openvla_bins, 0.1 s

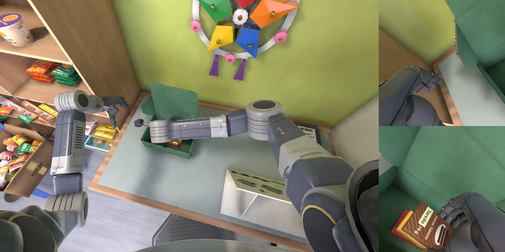R -67 34 753, 1 55 84, 30 -80 52, 51, tips 15 12 124, 21 78 125, 4 77 126, -12 76 122, -28 72 109. L -299 -46 722, 0 55 84, -25 81 -53, 94, tips 15 8 124, 21 -101 125, 4 -101 125, -12 -101 122, -27 -101 104. Base. Head -6 57. Camera 1607, 0 -54 -84

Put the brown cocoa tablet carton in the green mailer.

126 130 138 128 128 128 94 128 128 128 128 128 128 128 128 128 128 128 128 128 128 128 128 128 128 128 128 128 249 128 128 128 128 128 128 128 128 128 128 128 128 128 128 128 128 128 128 128 128
